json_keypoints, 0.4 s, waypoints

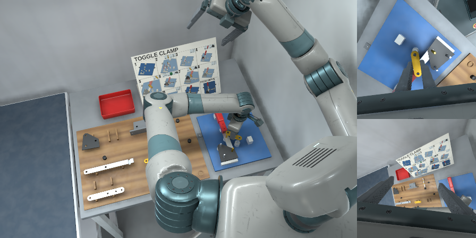R 683 221 557, 23 43 -87, -2 -89 -45, 128. L 551 55 87, 0 0 -100, -93 36 0, 22. Camera -100 211 1292, 50 8 -86, 13 -99 -1
{"right": {"points": [654.7, 169.1, 661.7, 684.5, 286.8, 590.1, 681.1, 154.4, 524.0]}, "left": {"points": [551.4, 55.0, 206.6, 531.6, 62.1, 86.6, 570.3, 47.0, 86.5]}}

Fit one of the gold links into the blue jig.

{"right": {"points": [654.8, 169.2, 661.7, 684.5, 286.9, 590.0, 681.1, 154.5, 524.0]}, "left": {"points": [551.0, 56.2, 200.3, 541.2, 59.4, 80.3, 559.9, 52.2, 80.3]}}
